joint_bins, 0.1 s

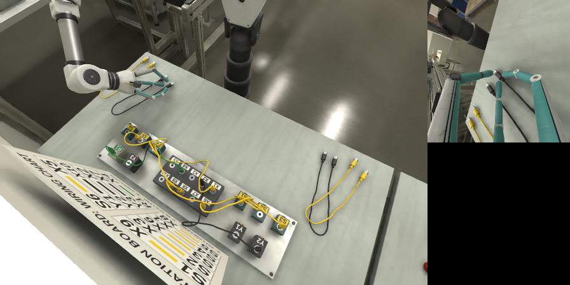R joints 87 53 -123 87 -47 87 -135, 326 -208 29, -71 35 -62, 55 -28 -79, 22, tips 0 -22 199, 13 8 199, -13 8 199. Torso joints 388. Base. Camera 772 260 688, -40 -22 -89, -45 89 -2

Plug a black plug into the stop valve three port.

127 128 128 128 128 127 127 32 128 128 128 128 128 128 128 128 128 128 128 128 128
